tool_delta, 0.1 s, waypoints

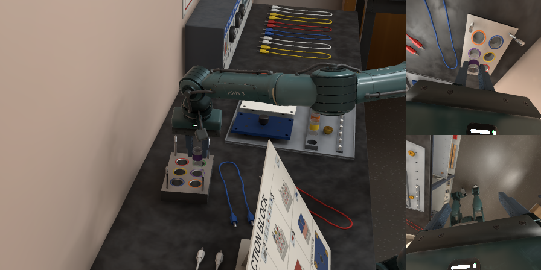R 780 562 1644, 0 100 0, 94 0 35, 110. L 1 794 1216, 2 98 20, -99 0 10, 24. Base. Camera 889, 1 52 85, 100 -2 0

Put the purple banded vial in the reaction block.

R500500500 L506500532501501500495 B500500500
